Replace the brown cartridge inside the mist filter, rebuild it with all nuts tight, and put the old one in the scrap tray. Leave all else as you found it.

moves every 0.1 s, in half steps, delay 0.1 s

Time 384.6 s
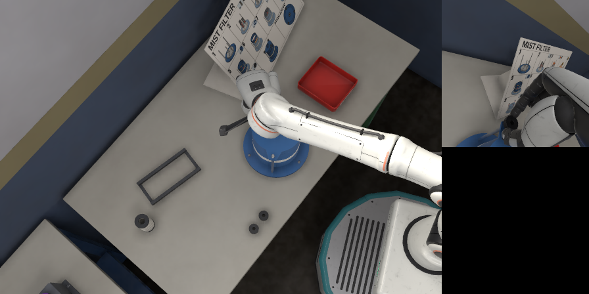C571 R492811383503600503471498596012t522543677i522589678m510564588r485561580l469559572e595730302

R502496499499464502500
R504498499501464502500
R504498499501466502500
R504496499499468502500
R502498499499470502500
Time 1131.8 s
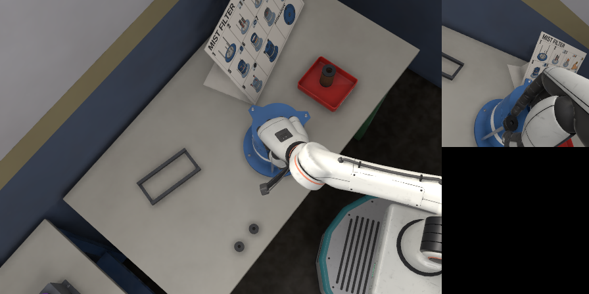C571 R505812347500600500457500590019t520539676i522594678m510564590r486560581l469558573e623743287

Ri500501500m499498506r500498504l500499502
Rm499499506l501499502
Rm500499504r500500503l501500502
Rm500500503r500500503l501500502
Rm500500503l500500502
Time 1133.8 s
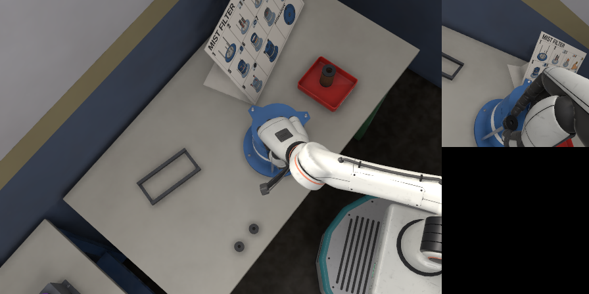C571 R505812347500600500457500590013t521542677i521591678m509561605r486557594l469555585e623743287

Ri501494500
Rt501511498i502489497m500500499r500500499l501500499
Rt502524493i503478492m500500496r500500496l501501496
Rt504535488i506467486m500500495
Rm500500495r500500496l501501496
Rt504534488i505467486m500500495r500500496l501501496
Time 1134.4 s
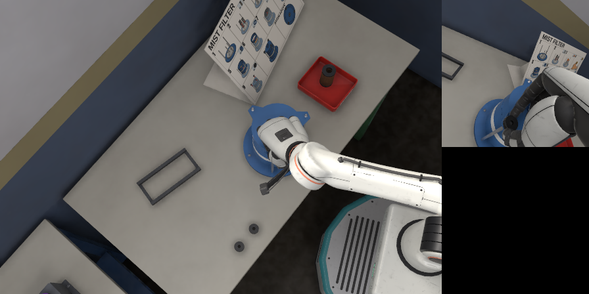C571 R505812347500600500457500590009t521544676i525587678m509562601r486557590l470556581e623743287

Ri501467486m500500496r500500496
Rt506534488m500500496r500501496l500501497
Rm500500496r500501496l500501497
Rt509534488m500500496r500501496l500501497
Rm500500496r499501496l500501497
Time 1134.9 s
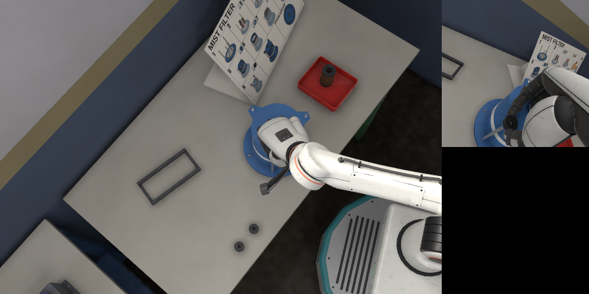C571 R505812347500600500457500590009t518544676i528586678m509562594r486558584l470558576e623743287

hold
Rt510534488m500501497r499502498l500501498
hold
Rt511534488m500502498r500502498
hold
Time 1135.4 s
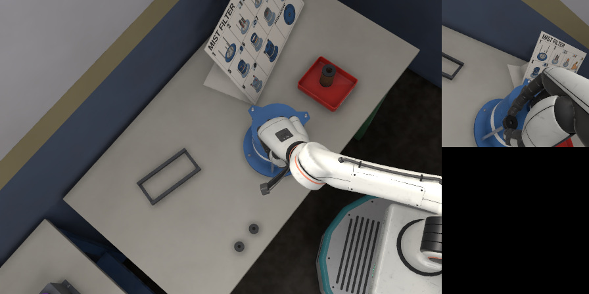C571 R505812347500600500457500590009t520544676i528587678m509563589r486560580l469559573e623743287

hold
R499498498500506500500
R499498498500510500500t511535487r499501499
R498498499500512500500
R498498499500512500500
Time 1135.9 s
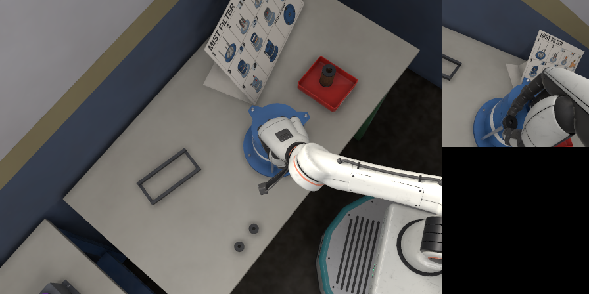C571 R505812347500600500461500592010t521544676i528587678m509564588r486561579l469559572e622743288

R499498498500512500500
R499498498500512500500
R498500499500512500500
R498500499500512500500t512535487
R498498499500512500500
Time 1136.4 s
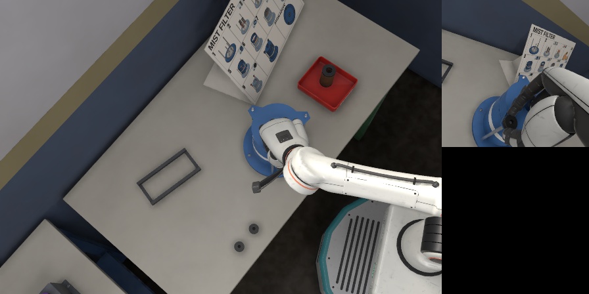C571 R505812347500600500471500596010t521544676i528587678m509564588r485561579l469559572e620743288

R498498499500512500500
R498500499500512500500t514535487
R500498500500514500500
R500498500498514499500
R498500499498512499500t516535487
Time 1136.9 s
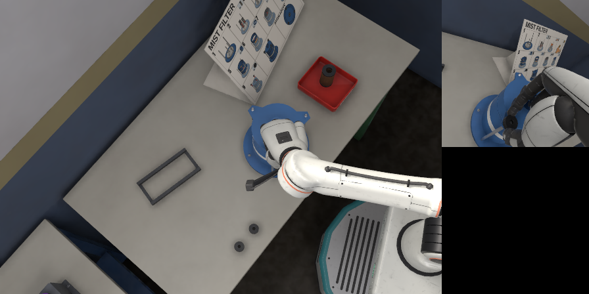C571 R505812347499600500481500598010t520544676i529587678m509564588r485561579l469559572e617743289

R498498499500510500500
R502498501501508498500
R502498501500506500500t506533487
R502498501500506500500
hold
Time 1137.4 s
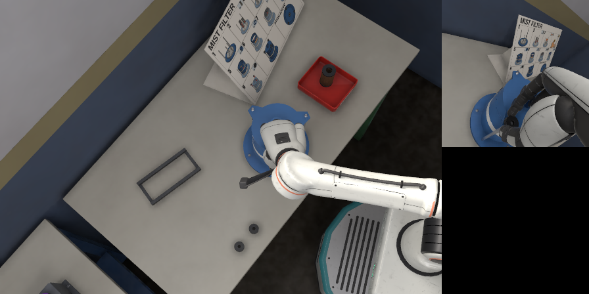C571 R505812347500600500488500599009t528545676i528586678m509564588r485561579l469559572e615743290

R502498501500506500500
R504498501500510500500
R504498501500512500500
R504498501500512500500
R504498501498512499500
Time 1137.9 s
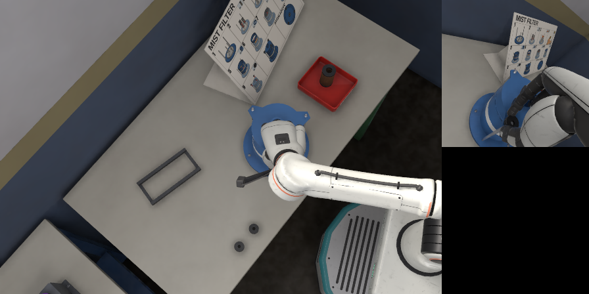C571 R504812347499600501494499600009t528545676i529586678m509564588r485561579l469559572e613743290

R506498502498514499500
R508500500501514498500t501528489i499468486
R509498498501514498500
R511498497498514499500t490525490
R515498492498512499500t489508497i505472488
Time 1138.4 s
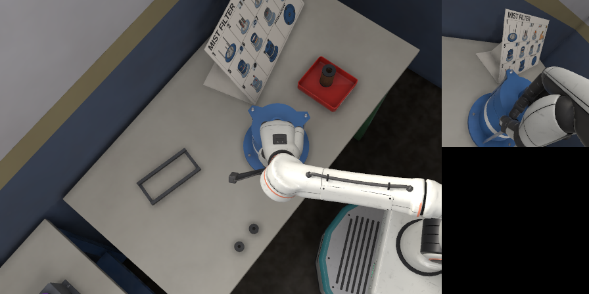C571 R503813349500600501506499600000t537572667i523580676m509564588r485561579l469559572e609744291

R514496488498512499500t489502499
R514496488498514499500
R514496488498514499500t489506499i504472488
R513496485499512498500
R513498485497512497500
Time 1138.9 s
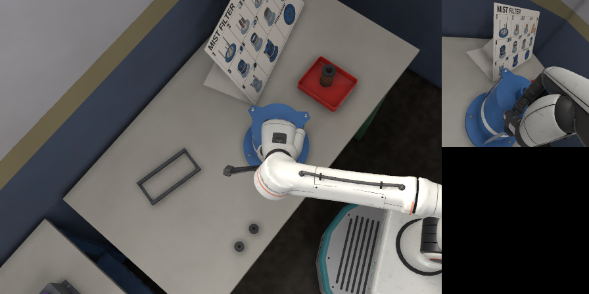C571 R503812349499600501517499599000t536572668i523580677m509564588r485561579l469559572e606744292

R513498485496512499500
R513500485498512499500
R513500485499512498500
R513500485497512497500
R513502485496514499500
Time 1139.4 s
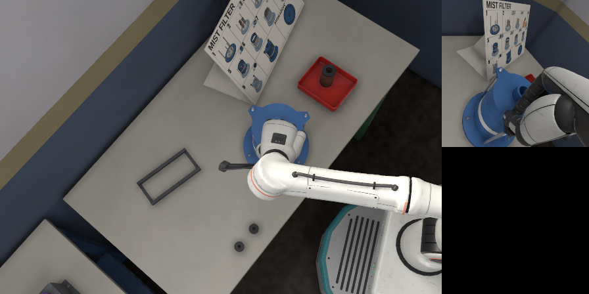C571 R504812349499600501527499596000t536572668i523580677m509564588r485561579l469559572e602745292

R513502485498512499500
R513500485499508498500
hold
R513502485496502499500
hold
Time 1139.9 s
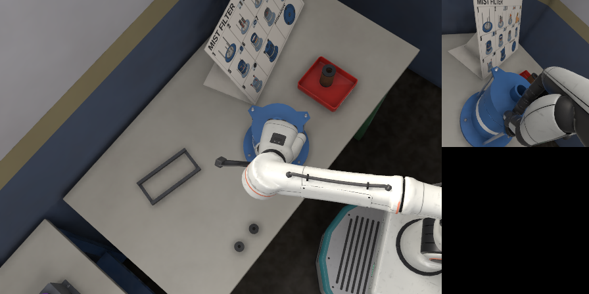C571 R504812349499600502533499594000t536571669i523580677m509564588r485561579l469559572e601745293

hold
R510500486t489505498i505474489
R507500490t488499500i504480492
R505498491t487495502i502484494
R500498494t486492503i499487495
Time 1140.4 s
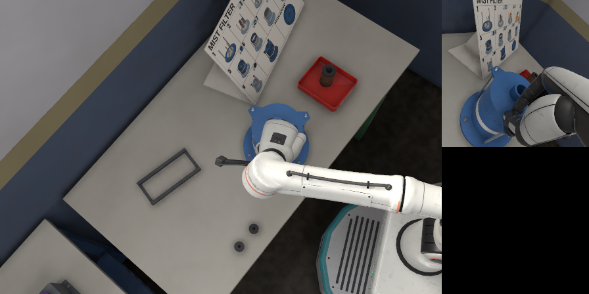C571 R504812349499600501534500594000t537571669i525579677m509564588r485561579l469559572e600745293

R497498495t486491504i500489496
R497496495
R499496496t489492504i502490497
Rt489491504i501491498
Rt488486507i499505501m500498517r501496515l501496512
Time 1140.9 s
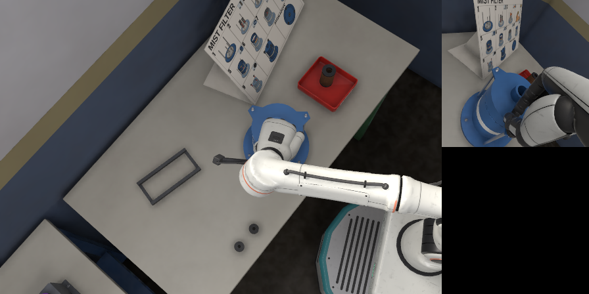C571 R503812350500600500534500594000t533568670i523579677m509564588r485561579l469559572e598746293

hold
Rt489488506
R506498495t490492504
R506492495t490494503
R502500499500500500500t491493501i501497499r500500499
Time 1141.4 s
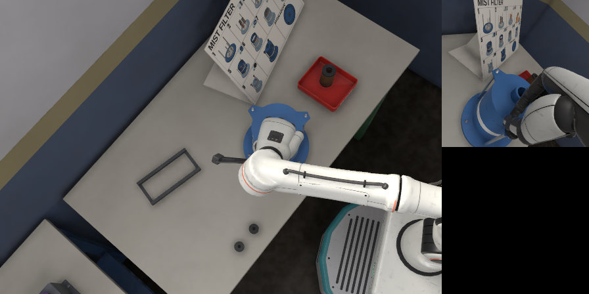C571 R502811350499600500534500594000t531565674i522584678m509562605r486557594l470555584e598746293

R502504499t491500499i501492498m500500497r500501496l500501497
Rt494505498i502488497m500499495r500500496l501501496
Rr500500496
Rm500500495r500500496l501501496
Rt494504498m500500495r500500496
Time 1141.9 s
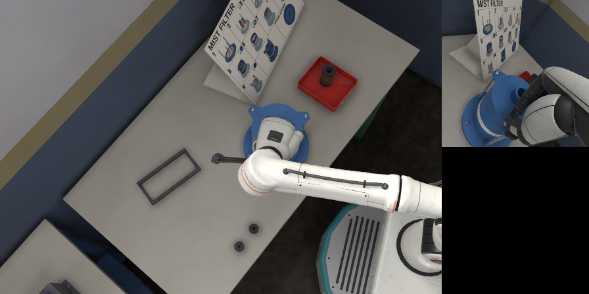C571 R502810350499600501534500594000t529564675i523579677m509561601r486557590l470556580e598746293

R505504497500498500500t494503499i501493498m500500497
R505502497500492500500t493494500i500501499m500499501r500500501l501499501
R505500497499484498500t493480502i499512500m500500506r499501505l500499502
R505498497499476498500t492472502i498518501m500500507r499500506l500499502
R506494495500470500500t491470503m499502505r499501505l500499502
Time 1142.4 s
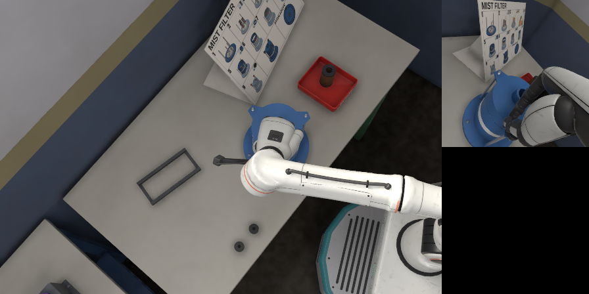C571 R502810350500600501526499597000t528556675i523585677m509561601r486557590l470556580e601745293

R507494498500468500500t492477501i499509501m499501503r500500503l500499502
R504492501500468500500t497489500l500500503
R502492501500470500500t501500500l500500503
R502490501499470502500t502505500
R502492501499470502500t501505500
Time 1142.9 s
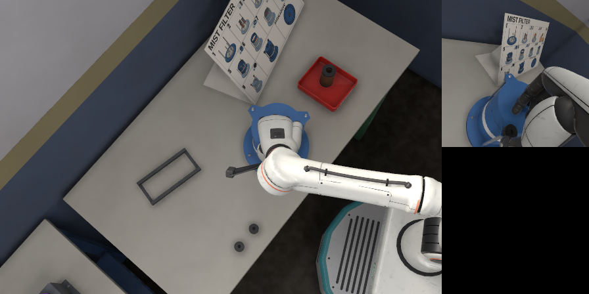C571 R502809350500600500497500600028t520531677i522598678m509562605r486557594l470555584e610744291

R502490501501468502500
R502490499502470501500
R504490499500470500500
R502492499499470502500
R502492499499470502500
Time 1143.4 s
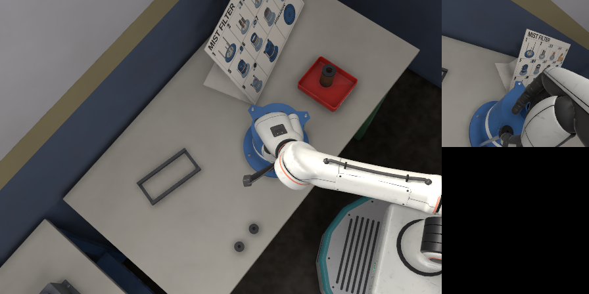C571 R502807349501600500467500595024t521534676i522598678m509562605r486557594l470555584e618743289

R504492499499470502500
R506492500499470502500
R507494498499470502500
R507496496500470500500
R506496495500470500500
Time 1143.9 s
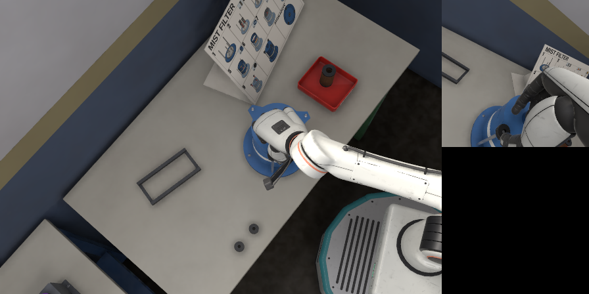C571 R503805349500600500441500581024t521535676i522598678m509562605r486557594l470555584e624743287

R506498495499470502500
R507500496499470502500
R507498496499470502500
R506498495500470500500
R505500497500470500500
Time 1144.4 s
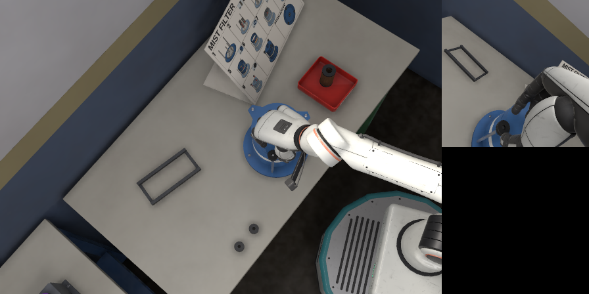C571 R505805347500600501420500560024t521535676i522598678m509562605r486557594l470555584e627744284

R505504497499470502500
R505504497498470501500
R504504499498470499500
R502506501500470500500
R502508501500474500500
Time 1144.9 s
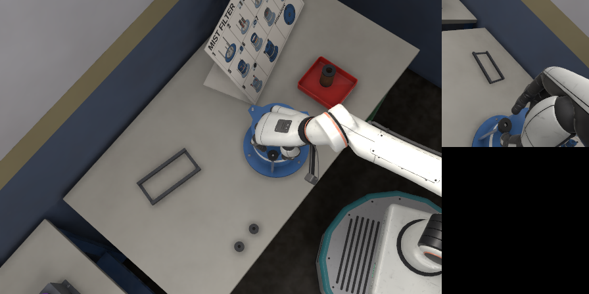C571 R506806347500600501406500534024t521535676i522598678m509562605r486557594l470555584e625744284

R502506501498480499500
R501504498
hold
R502500499500500500500
hold
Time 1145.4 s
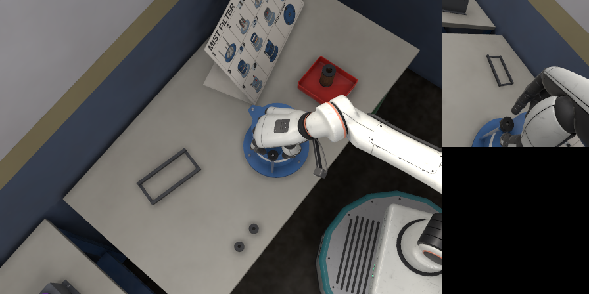C571 R506807346501600501403500522024t521535676i522598678m509562605r486557594l470555584e624743285

R502500501
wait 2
R500504500
R499510502
R499514502
R499514502
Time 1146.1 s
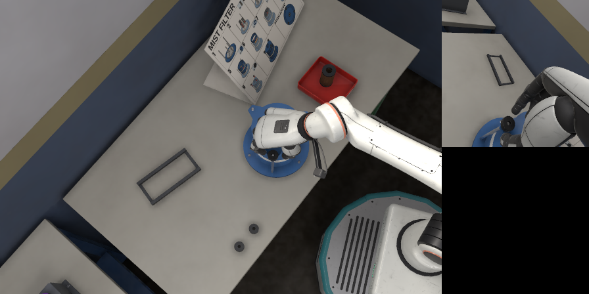C571 R506810347501600501403501523024t521535676i522598678m509562605r486557594l470555584e623743285

R500512500
R500510500
R500508500
R502506501
hold
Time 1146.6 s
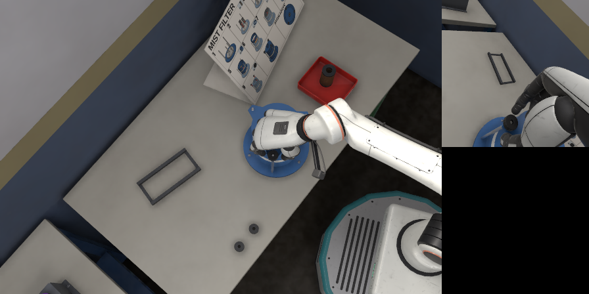C571 R506812347501600501403501523024t521535676i522598678m509562605r486557594l470555584e623743285

hold
Ri499498500
Rt500504500i499494500
Ri500494500
Rt500504500i500493499
Rt500504500i501493499
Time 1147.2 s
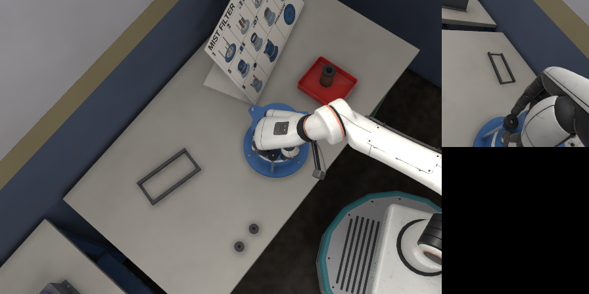C571 R506813347501600501403500523018t521538676i522592678m509562605r486557594l470555584e623743285

Rt500504500i500498499
Rt500504500i500499500
Rt500504500
Rt500504500i499500500
Rt500504500
Rt500502499i500495499
Rt500506498i501490498m500500496r500500497l501501498
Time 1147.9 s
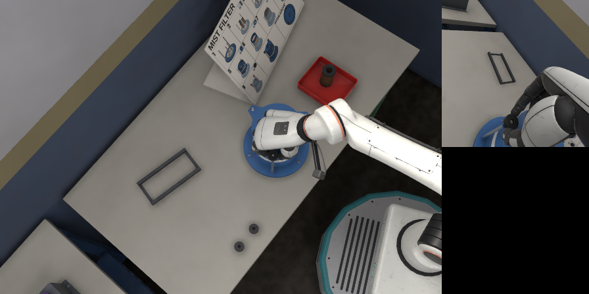C571 R506813347501600501403500523012t521544676i521592678m509562605r486557594l470555584e623743285

Rt501511496i502486496r500500496l501501496
Rt501511497m500500495r500500496
Rt501511497i502487496m500500495r500500496l501501496
Rr500500496l501501497
Ri502487497m500500496r500501496l500501497
Rm500500496r500501496l500501497
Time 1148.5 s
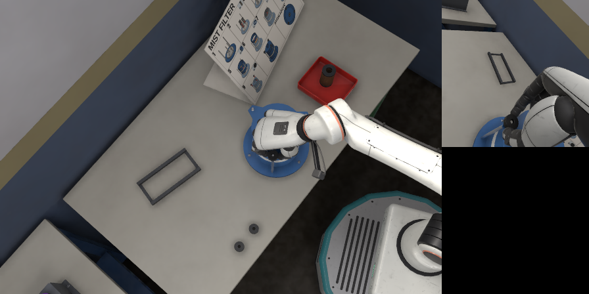C571 R506813347501600501403500522010t521545676i522590678m509563598r486557587l470557578e623743285

hold
Rm500500496r500501496l500501497
Rm500500496r500501496l500501497
R500498500
Rm500501497r499502498l500501498
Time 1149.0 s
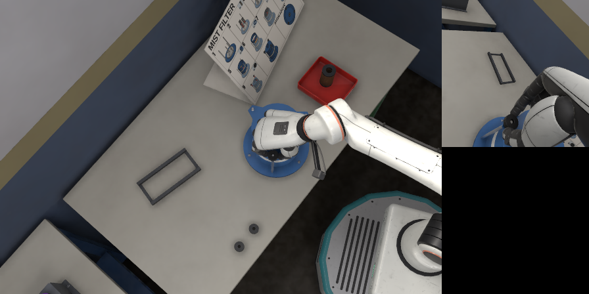C571 R506813347501600501403500523011t521545676i522590678m509563592r486559581l469559573e623743285

hold
hold
hold
hold
Rr500501499
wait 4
R502498499500496500500
R502498499500484500500
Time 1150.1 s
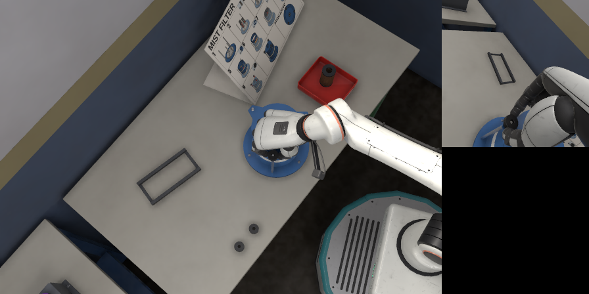C571 R505813347501600501402500522011t521544676i522590678m509564589r486561579l469560572e623743286

R502498501500474500500
R502498501498470499500
R502498501498470499500
R501500498500470500500t499509498i502489497
R502498499500470500500t498508498i501490497
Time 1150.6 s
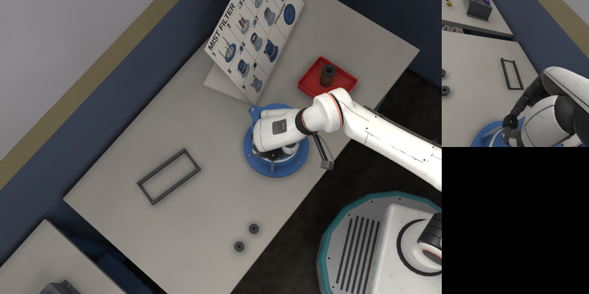C571 R506813347500600501400501497011t523545676i522590678m509564589r486561579l469560572e618743289

R502498501498470499500t498506499i501492498
R500500500498470499500t498504499i501494498m500500501r500500501l501499501
R500500500498470499500i501493498m500500502l501499502
R502500501498470499500t498506498i501492498
R502500501498470499500t498508498i501491498m500501500l501500500
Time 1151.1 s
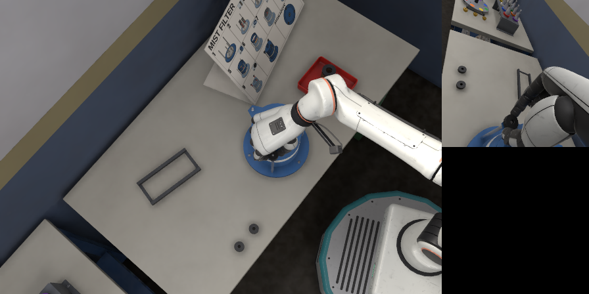C571 R506813347500600501405500468011t522544676i522590678m509564590r486561581l469559573e612744295

R502500501498470499500t498509498i502490498m500500499r500500499l500500499
R502498501499470498500t498509498i502488497
R502498501499470498500t498511497i502487496m500500499
R502500501498470499500t499508498i502489497r499501499
R502500501498470499500
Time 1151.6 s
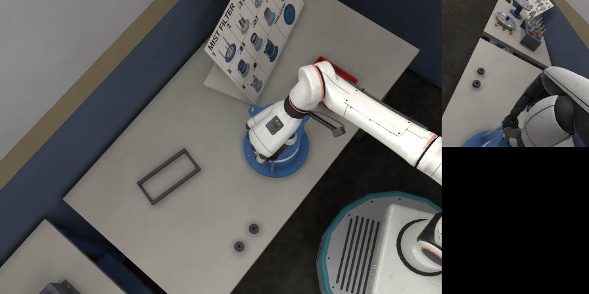C571 R506812347500600501418500442011t522545676i522590678m509564589r486560580l469559572e605745301

R502500501501470498500t499509498i502489497
R500500500501474498500t499510497i502487496
R500500500498486499500
R502500501498496499500
Rt498511497
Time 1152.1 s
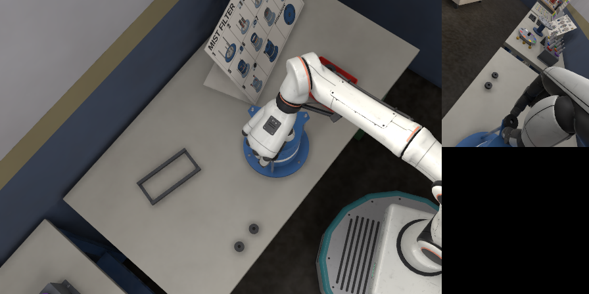C571 R506812347500600501432500427011t522545676i522589678m509564589r485561580l469559572e600747306

hold
Rt499507498i501492498
Rt500502500i500498500
Rt500499500i500501500
Rt500498500i500501500
Rt500498500i500502500
Rt500497500i500502500
Rt500496500i500502500
hold
Rt499496500
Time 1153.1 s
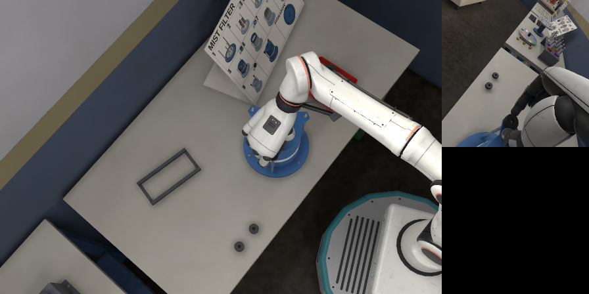C571 R506813347500600501432500427017t522541676i522594678m509564589r485561580l469559572e600747306

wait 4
Rt500499501
hold
hold
hold
R502498499t500499500
hold
Rt501500500
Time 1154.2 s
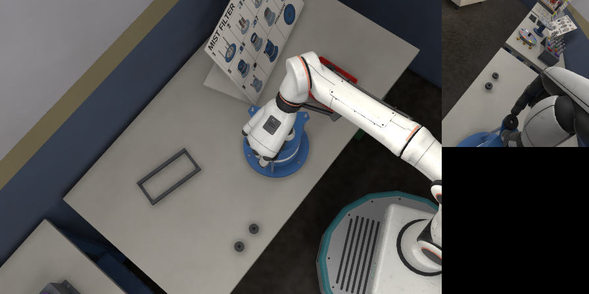C571 R506812347500600501432501427019t522539676i522594678m509564589r485561580l469559572e600747306

Rt501500500m500499504r500499502l500499502
Rt500499500m500499506r500497504l501498503
Rt499500500m500499507l501497504
Rm500498504r500498504l501498503
R500498500500502500500t499500500m500499504r500498504l501498503
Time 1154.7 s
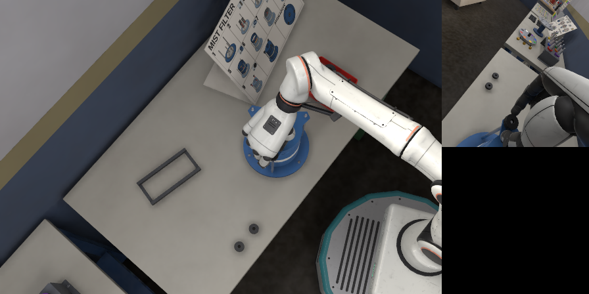C571 R506812347500600501432500427018t522539676i522595678m509562596r486558584l469556576e600747306

R500498500500516500500l501500502
R502498499500530500500m500500503r500500503l501500502
R504498499501536502500t500499500m500500503r500500503l501500502
R502498499501538502500m500500503r500500503l501500502
R502496499501540502500m499500503r500500503l500500502
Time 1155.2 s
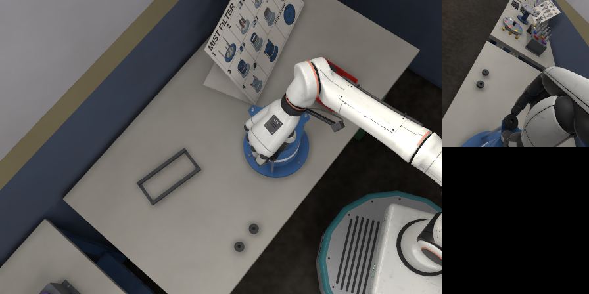C571 R506812347501600500415501447018t521538676i522595678m509561600r486557589l470555580e606745300

R501496498501540502500m499500503l500500502
R503498497502540501500m500501503r500500503l500500503
R503498497502540501500i499500500m500501503
R501496498501540502500r500500502l501500502
R501496498501542502500
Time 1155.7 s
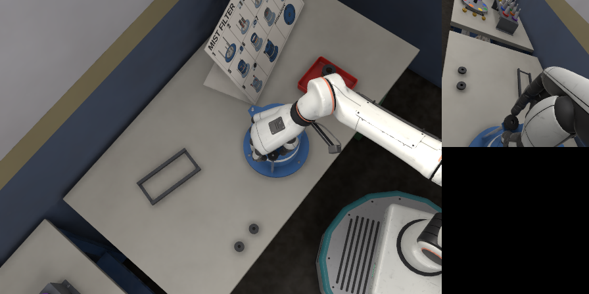C571 R505812347501600500402501483019t521538676i521595678m509562604r486557593l470555583e615743292

R502498499502544501500m500500501l500500501
R502498499504544501500
R500498500504544501500
R500498500502542501500
R500498500502540501500
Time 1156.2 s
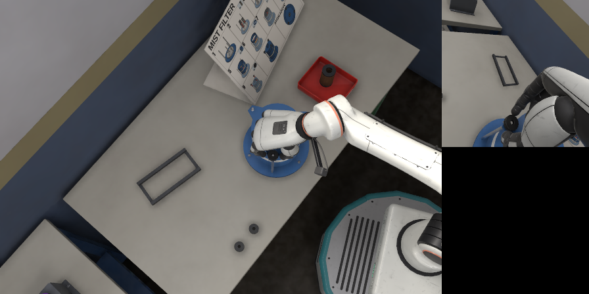C571 R505812347501600500403501524019t521538676i521595678m509561605r486557593l469555584e623743286

R502496501504536501500
R501498498502532501500
R501498498502530501500
R502500501502528501500
R502498501502526501500
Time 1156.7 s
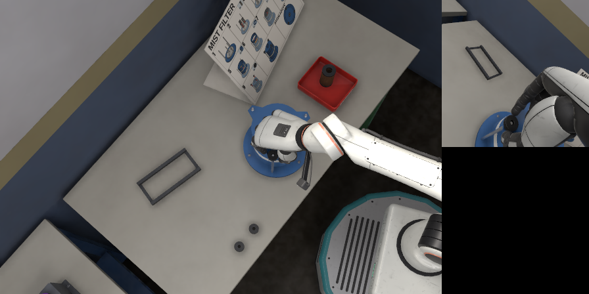C571 R505812347500600501415500553019t521538676i521595678m509561605r486557593l469555584e627744284

R500498500502526501500
R501498498501528498500
R501498498501530498500
R500498500500530500500
R500500500500530500500
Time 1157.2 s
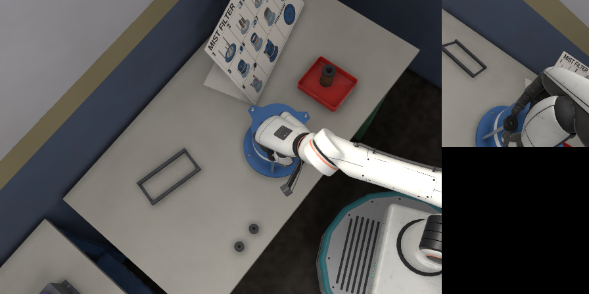C571 R505812347500600500433500574019t521538676i521595678m509561605r486557593l469555584e627744285

R500500500501530498500
R500500500501534498500
R500500500501538498500
R502500501501540498500
R502502501501538498500
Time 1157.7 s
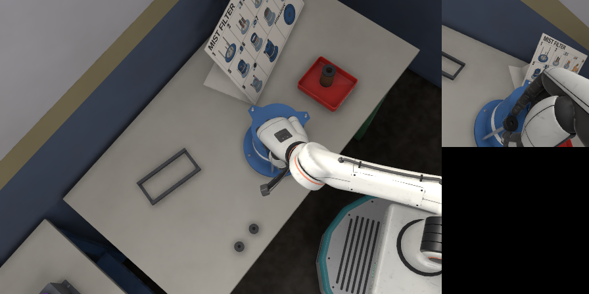C571 R505812347500600501462500593019t521538676i521595678m509561605r486557593l469555584e622743288

R500500500501524498500
R500500500501510498500
hold
hold
hold
R502500499
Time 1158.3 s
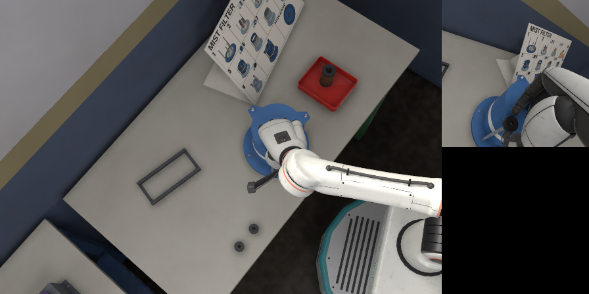C571 R505812347501600501473499596019t521538676i521595678m509561605r486557593l469555584e618743289

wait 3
Rt500505500i500494500
hold
Ri500493499
Rt500499500
Rt500503499i501494498m500500499
Rt501508498i502490497m500500496r500501496l501501497
Rt501512497i502486496m500499495r500500496l501501496
